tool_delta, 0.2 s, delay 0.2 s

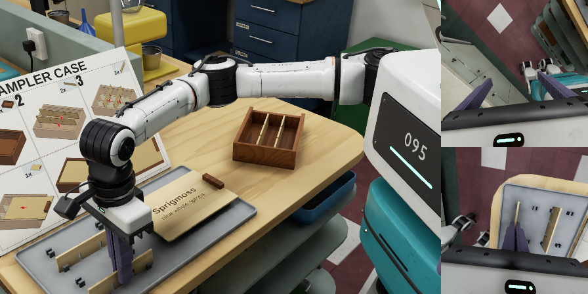R -159 608 573, -1 100 0, -72 0 69, 3. L 229 307 237, 0 100 0, -23 0 97, 128. Base. Camera 638, 1 53 85, 100 -1 0

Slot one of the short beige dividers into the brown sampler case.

R494500442501500502497 B500500500
